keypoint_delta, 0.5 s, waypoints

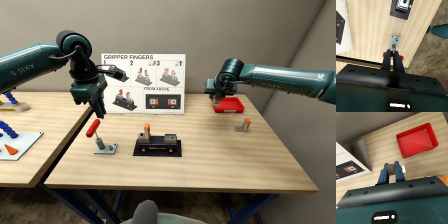R 207 334 528, 6 80 60, 99 1 -12, 16. L -225 292 356, 0 100 0, -3 0 -100, 9. Base. Head -8 39. Camera 469, 0 63 78, 100 0 0

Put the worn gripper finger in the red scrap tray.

R607518592520500498489500500 L500500500501500508500500492 E499499
